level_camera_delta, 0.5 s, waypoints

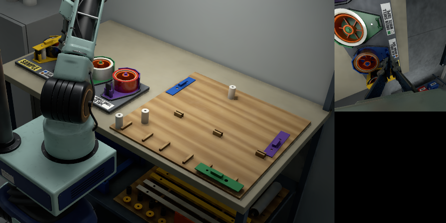R -328 821 1581, -32 95 -6, -55 -24 -80, 3. Base. Camera 954, 4 57 82, 100 -7 0

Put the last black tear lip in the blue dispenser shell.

R497522503501500501497 B500500500
